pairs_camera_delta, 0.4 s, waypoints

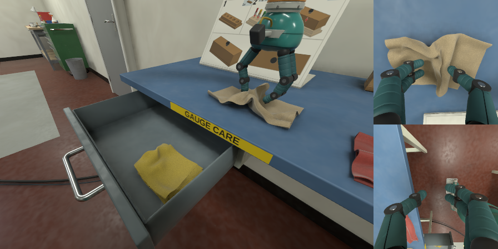R 399 190 -186, 0 81 59, -72 41 -56, 36, tips 0 -27 146, 12 26 146, -12 26 147. L 167 -80 345, -1 81 59, -62 -47 63, 46, tips 0 32 145, 12 -31 146, -12 -31 147. Base. Head 46 36. Camera 1031, 0 -81 -58

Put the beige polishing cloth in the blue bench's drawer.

R: position x=+0 y=+0 z=+0 grip=+1 thumb thumb_x=+0 thumb_y=+0 thumb_z=+0 index index_x=+0 index_y=+0 index_z=+0 middle middle_x=+0 middle_y=+1 middle_z=+0 | L: position x=+2 y=-2 z=+8 rotation rx=+0.0 ry=-0.3 rz=+0.4 grip=+1 thumb thumb_x=+0 thumb_y=+0 thumb_z=+0 index index_x=+0 index_y=+0 index_z=+0 middle middle_x=+0 middle_y=-1 middle_z=+0 | head pan=-0.1 tilt=+0.0
